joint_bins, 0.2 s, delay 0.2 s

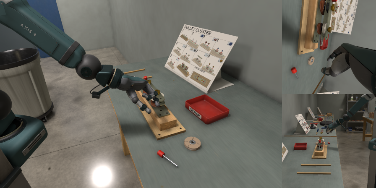R joints 75 5 131 -15 -63, 170 -511 156, -38 -65 -65, 86 -50 0, 17, tips 15 24 125, 15 69 125, 6 43 74. Torso joints 580. Base. Camera -323 -593 505, 84 20 -51, 19 -98 -7

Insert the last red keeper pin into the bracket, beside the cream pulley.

134 143 128 112 126 45 128 128 128 128 128 128 128 128 128 128 128 128 128
